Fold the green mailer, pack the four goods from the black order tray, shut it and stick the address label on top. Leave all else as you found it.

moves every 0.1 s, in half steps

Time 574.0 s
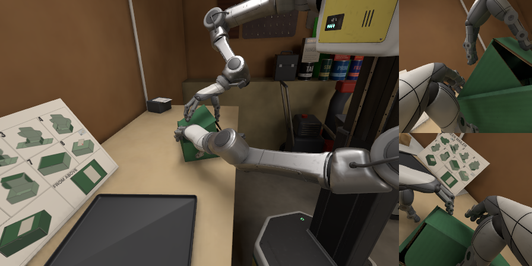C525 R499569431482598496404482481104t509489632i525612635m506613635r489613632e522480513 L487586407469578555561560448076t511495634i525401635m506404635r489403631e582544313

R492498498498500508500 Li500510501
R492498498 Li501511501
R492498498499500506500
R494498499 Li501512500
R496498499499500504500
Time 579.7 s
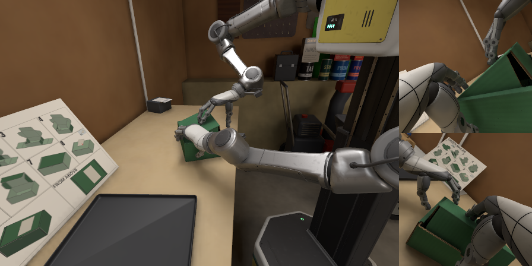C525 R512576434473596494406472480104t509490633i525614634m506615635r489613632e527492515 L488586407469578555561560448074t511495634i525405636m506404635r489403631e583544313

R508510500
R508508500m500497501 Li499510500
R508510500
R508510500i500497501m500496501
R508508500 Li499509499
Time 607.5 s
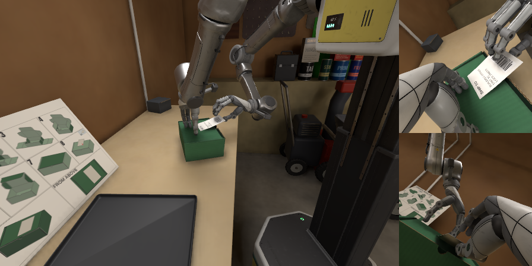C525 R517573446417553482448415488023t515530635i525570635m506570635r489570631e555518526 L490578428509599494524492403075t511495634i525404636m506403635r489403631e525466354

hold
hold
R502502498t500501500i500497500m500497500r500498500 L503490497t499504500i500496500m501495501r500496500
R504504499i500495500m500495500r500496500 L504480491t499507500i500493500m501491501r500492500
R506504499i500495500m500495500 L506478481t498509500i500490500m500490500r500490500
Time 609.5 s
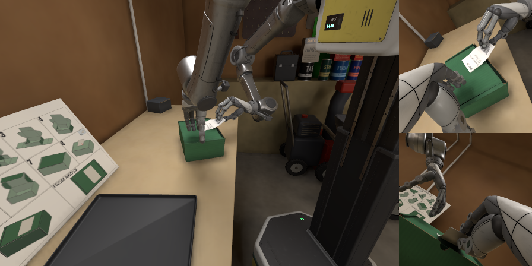C525 R517574446417553482449415488000t517540633i524554634m507556635r489551631e556519526 L496571403509599494524492403104t509510633i525388635m507387635r488387631e527457329

Ri500497500
Lt499504499i500494498m500498499r500499500
Rt500503499i499497499 Lt498513494i500484491m500490494r500494497
Rt500504499m500498500 Lt498521489i500478485m500484489r500488493
Lt498523485i500478482m500477483r501480486
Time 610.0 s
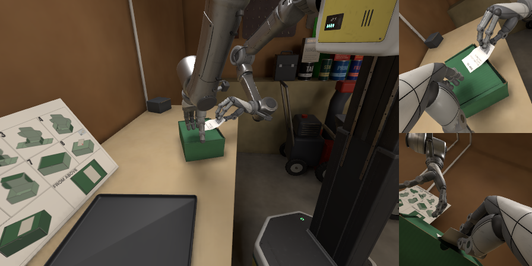C525 R517574446417553482449415488000t517540633i524553635m507556635r489551631e556519526 L496571403509599494524492403104t508519629i525377630m507380631r488383629e527457329

Rt500504499 Lt499516488i500488488m500485487r501480485
Rt500504499 Lt499508492i500492491m500489490r500483485
Rt500505499i499497499 Li500496496m500494494
Rt500505499 Lt500501499
R502496498
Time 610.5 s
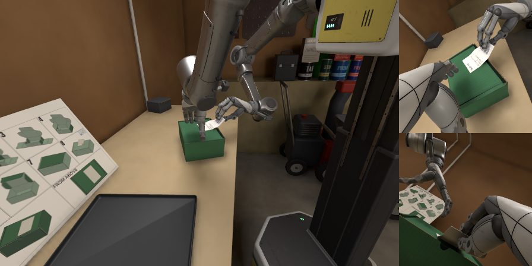C525 R517574446417553482449415488000t517540633i524553635m507555635r489551631e556519526 L496571403509599494524492403104t506538615i525358612m507358613r489357609e527457329

R500490498i500496499m499498499
R498482498500502500500
R497476497500504500500i499495499
R495472497500504500500t501505499e488490499
R491470494
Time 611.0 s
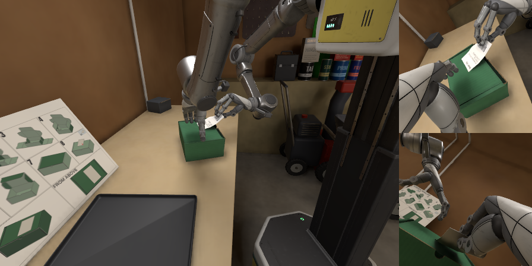C525 R516570446417553484448415489000t517540634i524552635m506555635r489551631e555518527 L496571403509599494524492403104t506539615i525357612m507358612r489357608e527457329

R485468493t501507498i500498499
R485468495t501507498
R485468495
R481472494
R477476493
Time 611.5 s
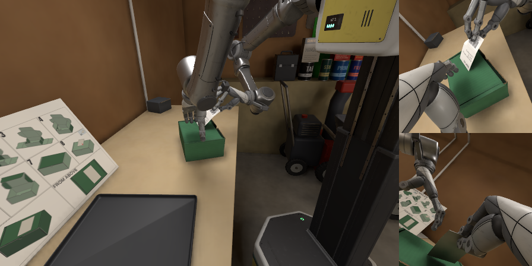C525 R511562445417553484448415489000t517539634i525550634m506555635r489551631e552513528 L496571403509599494524492403104t506539615i525357612m507358612r489357608e527457329

R475478494
R472482496e480484498
R473488494500500502500
R471492491
R469494491
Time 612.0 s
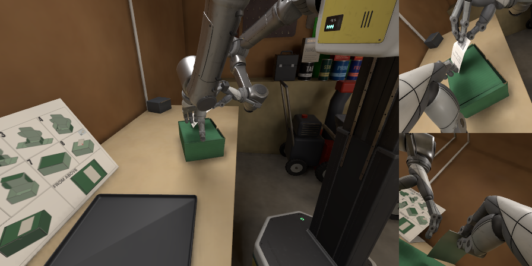C525 R503558443417553484448415490000t517539634i525550634m506555635r489551631e548510528 L496571403509599494524492403104t506539615i525357612m507358612r489357608e527457329

R471496491
R475500492
R479504491e484494488
R483504492
R489502495
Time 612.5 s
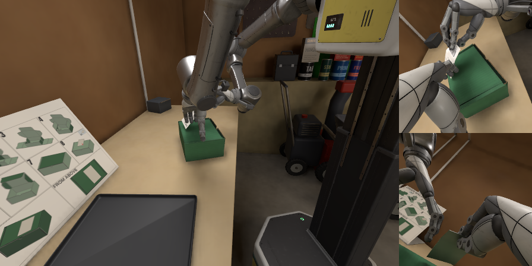C525 R496559441416552484449415490000t517539634i525550634m506555635r489551631e545509525 L496571403509599494524492403104t506539615i525357612m507358612r489357608e527457329

R495500497
hold
hold
hold
R502502498
R504508501
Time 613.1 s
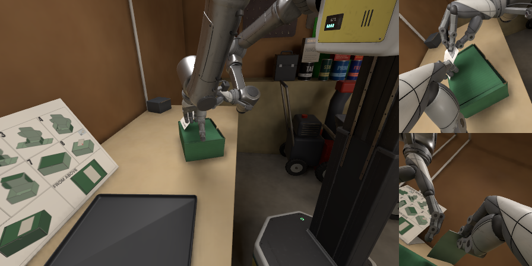C525 R495559441417553484448415489000t517539634i525550634m506555635r489551631e545509525 L496571403509599494524492403104t506539615i525357612m507358612r489357608e527457329

R504512499
R504512499
R504510499
R504510499
R507510497
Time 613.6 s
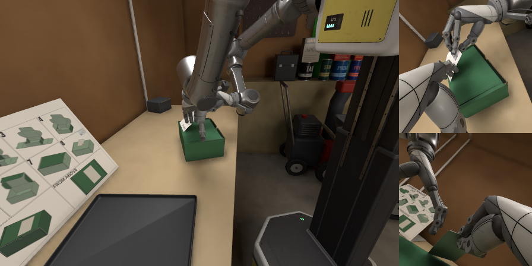C525 R495563441416553484449415490000t517539634i525550634m506555635r489551631e546511524 L496571403509599494524492403104t506539615i525357612m507358612r489357608e527457329

R509512498
R510512500
R512512501
R514512501
R514512501t501508498m500497499
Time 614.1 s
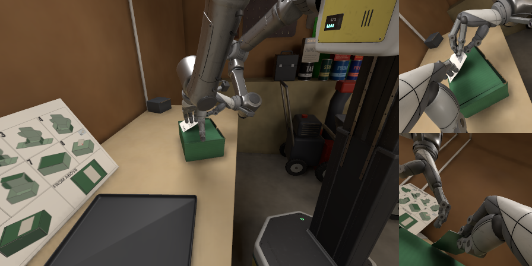C525 R497567442416552484449415489000t517539634i525550634m506555635r489551631e547514524 L496571403509599494524492403104t506539615i525357612m507358612r489357608e527457329

R514514501e499506494
R514516501
R512516501
R512516501
R512516501
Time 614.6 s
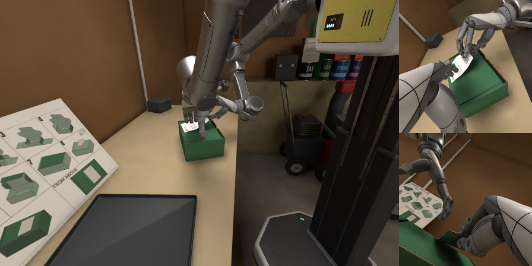C525 R500572443416552484449415489000t517539634i525551634m506555636r489551631e549516523 L496571403509599494524492403104t506539615i525357612m507358612r489357608e527457329

R510516500
R508516500
R506514499
R504510499
R504506499
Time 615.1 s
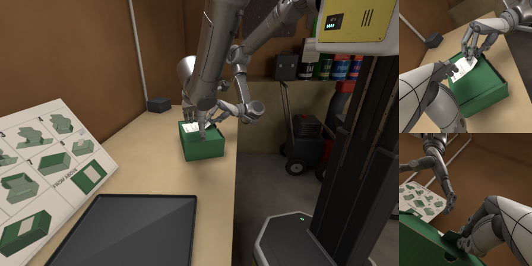C525 R502576443416552484449415490000t517539634i525551634m506555636r489551631e550519522 L496571403509599494524492403104t506539615i525357612m507358612r489357608e527457329

R504502499
hold
hold
L502502502502500500500
L502508509503500503500
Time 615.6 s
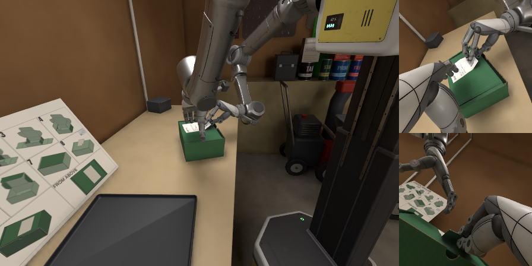C525 R502577443417553484449415489000t517539634i525551634m506555635r489551631e551519521 L496572403509599494524492403104t506539615i525357612m507358612r489357608e527458329

L503514515505500505500
L503516521506500508500
L503518523506500510500
L503520525506500510500
L502520527509500506500
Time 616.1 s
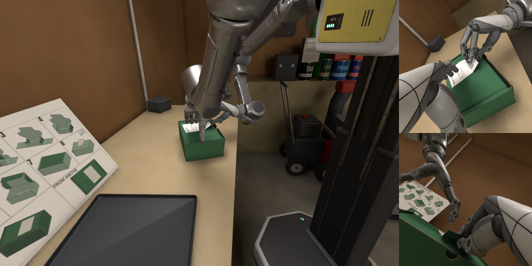C525 R502577443417553484448415489000t517539634i525550634m506554635r489551631e551519522 L496577410502600499524499403104t506539615i525357612m507358612r489357608e527467328

L501518525509500504500
L499520524509500504500
L499520524512500503500
L498520520510500502500
L499520512507500504500
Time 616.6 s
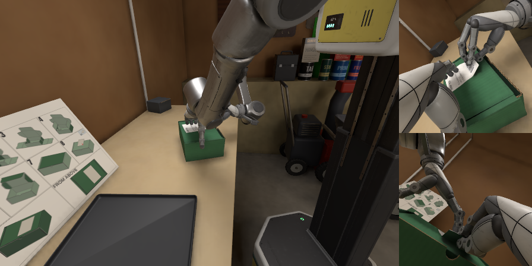C525 R502577443417553484448415489000t517539634i525550634m506554635r489551631e551519521 L495582416500600507524507403104t506539615i525357612m507358612r489357608e529480327

L503516507
L504512501504498501500
L502504500
hold
hold
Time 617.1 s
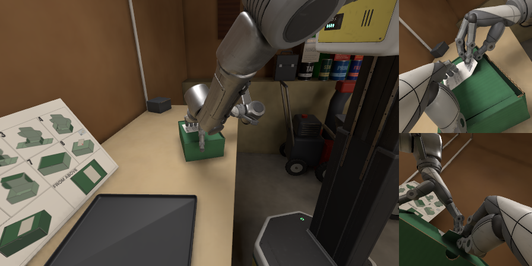C525 R502577443417553484448415489000t517539634i525550634m506554635r489551631e551519521 L494586418499599511524510404104t506539615i525357612m507358612r489357608e531486327

hold
L502500498
L503504497
L503506497
L501506496
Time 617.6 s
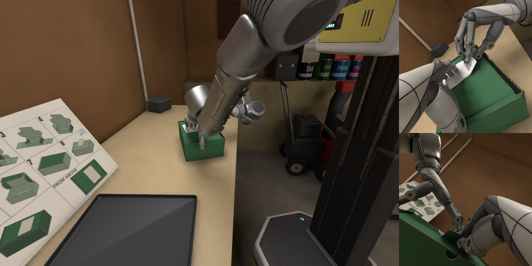C525 R502577443417553484448415489000t517539634i525551634m506554635r489551631e551519521 L494587418499599511524511404104t506539615i525357612m507357612r489357608e531487327

L503506497
L502506498m499501501
L502506498i500501500
L502506498
Rt501508497m501500500r500498499 L502506498
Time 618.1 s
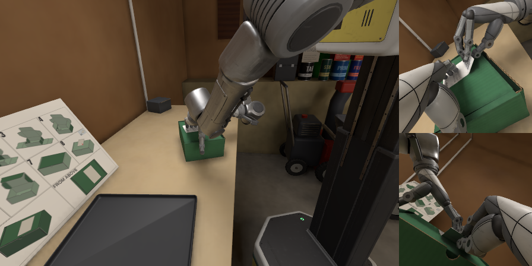C525 R502577443417553484448415489000t517539634i525551634m506553635r489552632e551519521 L494588418499599512524512404104t506539615i525357611m507356610r489357608e532489326

L502508498m498503503
L502508498i499502501
L502510498496500499500m498504504
L502512498
Li500502502m499505505
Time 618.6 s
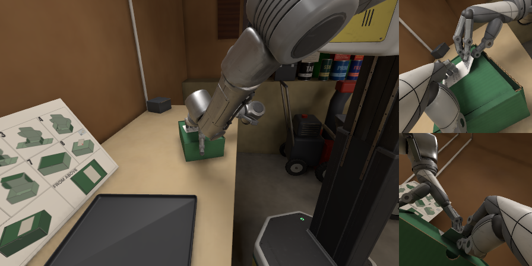C525 R502577443416553484449415489000t517538634i524550634m507553635r489552631e550519521 L494589418498599514524514404104t506539615i525357611m506355610r489357608e533491325

L502512498
Lm499506506
R502498498 L502498498500500500500m498507506
Li500503503m498508506
R502498498i499500500m499499499r500499500 Li500501501
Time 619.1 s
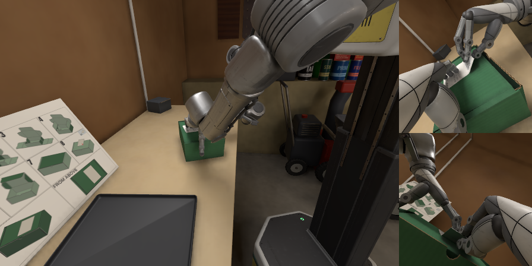C525 R502577443417553484448415489000t517538634i524550634m507553635r489552631e551519521 L494588418497599516523516404104t506539615i525359613m506357613r489357608e534493323

Li500499499
Lm500506503
hold
L502504498
L502506498m500505502
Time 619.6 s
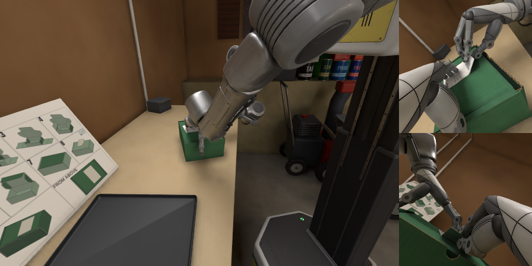C525 R502577443417553484448415489000t517539634i524551635m506553634r489552632e551519521 L494588418497599515523516404104t506539615i525358612m506357613r489357608e533493324

L502510498
Rt501509498i501500500m501500500 L502510498
L504510499m500506504
L504510501
L502510500
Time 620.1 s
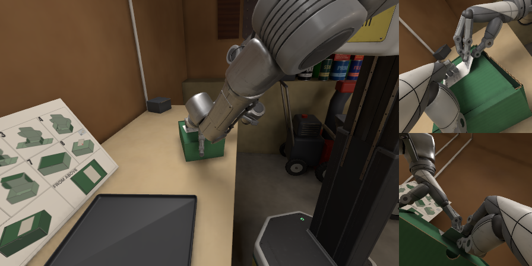C525 R502577443416553484449415489000t517539634i525552635m507554635r489553632e551519521 L494589418496599517523517404104t506539615i525358611m506357611r489357608e534495323

L504512501
hold
Ri499498499 L504512499
L504514501m500507506
hold
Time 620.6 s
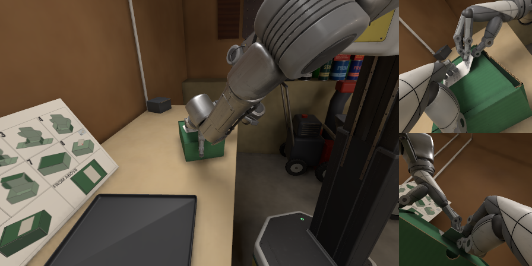C525 R502577443416553484449415489000t517539634i524551635m507554635r489553632e551519521 L494590418496598518523518404104t506539615i525357611m507356611r489357608e535496323

Li500501501
Lm499508507
L504514501
Li499501502
hold
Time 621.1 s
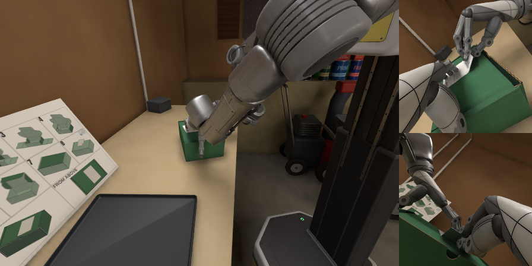C525 R502577443416553484449415489000t517539634i524551635m507554635r489553632e551519521 L494590418495598518523519405104t506539615i525357611m507355611r489357608e535497323

Li499502502m499510508
Lm499511508
Rt501508497i500499500r500498499
hold
Rt501506498i500499500m499499500 Lm498512507
R500496500t500502500i500499500m500499500r500499500 Li499502501
R500494500t500499500i499500500m500501500r500501500
R498494500 Li500502501
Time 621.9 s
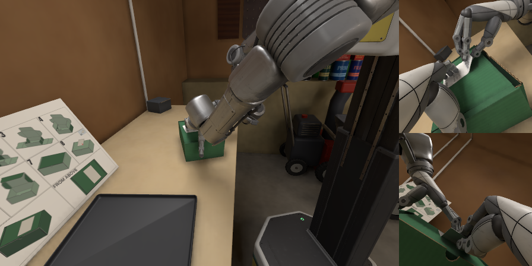C525 R502576443417553484449415489000t516537635i524551635m507554635r489553632e550519522 L494590419495598519523519405104t506539615i524358612m506356611r489357608e535497323

R498492500t500499500i500501501m500502500r500502500 Li500502501m499512508
R498492500i500502501m500502500r500502500 L504516501
R498494500t500498500i500504501m500504500r500504500 Lm499513508
R500494500t499495499i500510501m500509500r500508500
Rt499491499i501515501m500512500r500515500
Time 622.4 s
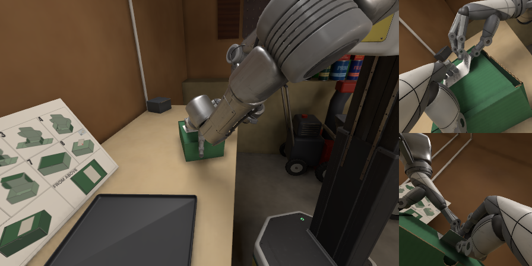C525 R501575443416553484449415489008t516533635i524556636m507559635r489558632e550518522 L494590419495598519523520405104t506539615i525358612m507356611r489357608e536497323

R504498501t499490499i501514500m500511501r500510499
R508498502t499492499i501509500m500507501r500508499 Lm498514508
R510498502
R512498503
R514498503
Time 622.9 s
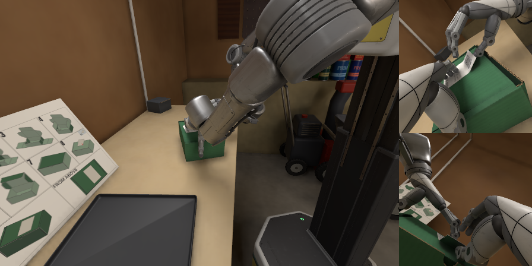C525 R502575443416552484449415490029t514525633i525570636m507570635r489571631e550519522 L493590419495598519523520405104t506539615i525358612m507357612r489357608e536497322

R516498503
R516500503t500498501 Li500501501m498513508
Lm498513509
R510500500
Rt500498500
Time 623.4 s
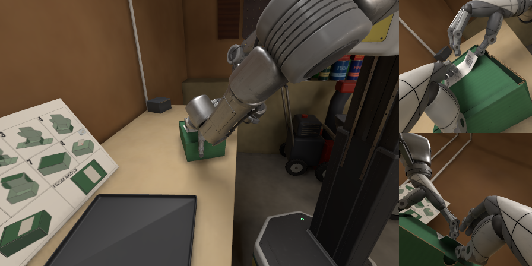C525 R503575443416552484449415490028t514526634i525570636m507570635r489571631e551519522 L494590419495598519523520405104t506539615i525358612m507357612r489357608e536497322

hold
hold
Rt500499500
R508498502
R510496502 Li500500501m497513509
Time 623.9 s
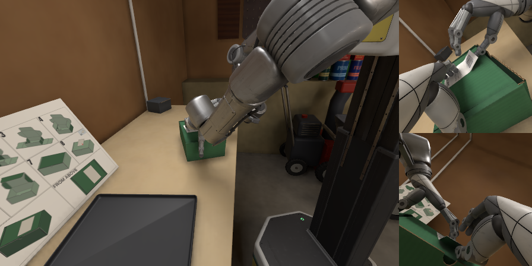C525 R504575443416552484449415489029t514525634i525570636m507570635r489571631e551519523 L494590419495598519523520405104t506539615i525358612m507357612r489357608e536497322

R510496500
R512498501
R512498501 Li500501500
R512498501t500501500 Lm497514508
R512496501
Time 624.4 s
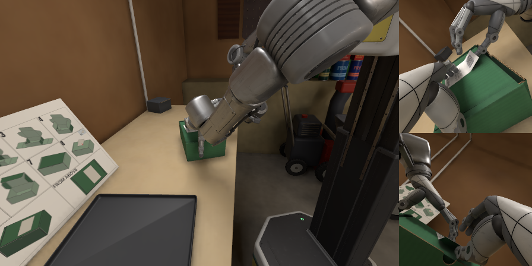C525 R504574443416552484449415489029t514525634i525570636m507570635r489571631e552519523 L494589419495598519522520405104t506539615i525358612m507357612r489357608e536498322

R512496503
R514496503t500502500 L506516499
hold
R508498500
hold
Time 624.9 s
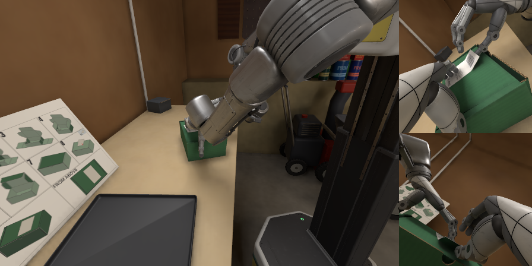C525 R506574444416552484449415489028t514526635i525570636m507570635r489571631e552519524 L494589419495598519523520405104t506539615i525358612m506357612r489357608e536497322

hold
Rt500501499
L504518501i500499500
L504520501
Lm498512508
L506522501
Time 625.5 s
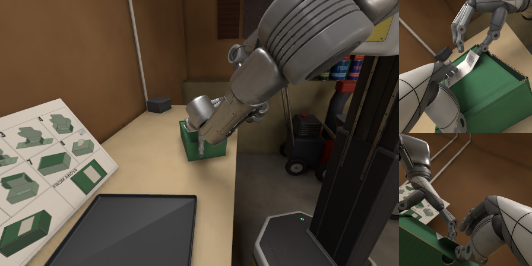C525 R506574444416552484449415489028t514526634i525570636m507570636r489571631e552519524 L494590419495598520523520405104t506539615i525357612m506357612r489357608e536498322

Rt500502500 Li500501500
Rt500501500 L504522501m498513508
Rt500501500
Rt500501500 L503522503
Rt500502500 Lm499514509
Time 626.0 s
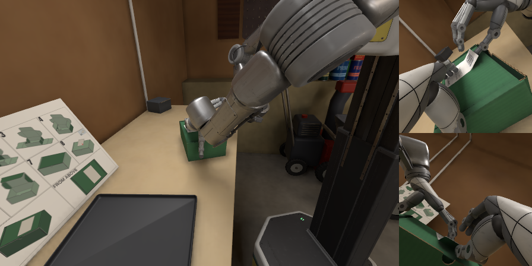C525 R507574444416552484449415489027t515527634i525570636m507570635r489571631e552519524 L494590419495598520523521405104t506539615i525357611m506357611r489357608e536499322

Rt500503500
L505522503
Rt500502500 Li500502501
hold
hold
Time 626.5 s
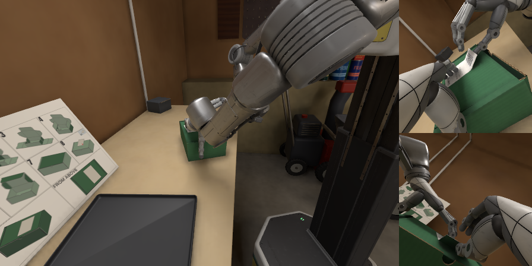C525 R507574444416552484449415489024t515530634i525570636m507570635r489571631e552519524 L494590419494598521523521405104t506539615i525357611m507356611r489357608e537499322

R500500500500500498500 Lm498515510
R500500500501500494500 L505522503i499502502
R500500500503500488500
R498498502503500484500e490482508
R500498502504500482500
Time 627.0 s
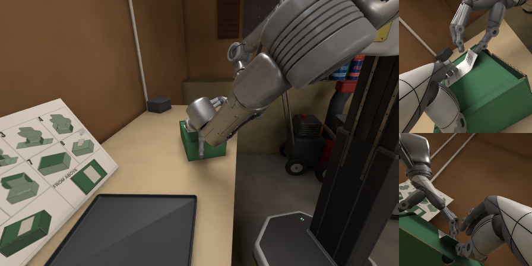C525 R507574444421559485442419488023t515531634i525570636m507570636r489571631e552516525 L494590419494598521523521405104t506539615i525357611m506356611r489357608e537500322

R500500500504500480500
R500500500504500480500 L505524503m498516510
R498500502504500480500
R498500500503500478500 Li500502502m498516511
R498500500503500478500e488474508
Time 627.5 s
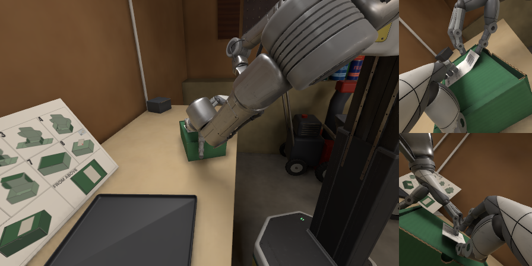C525 R507575444435575488426434485023t515531634i525570636m507571636r489571631e550511528 L493590419494598521523522405104t506539615i525357612m507356611r489357608e537500322

R500500502505500479500
R498500502504500480500 Lm498517511
R498500502504500480500
R498500502504500482500
R498500500503500486500 Li499503502
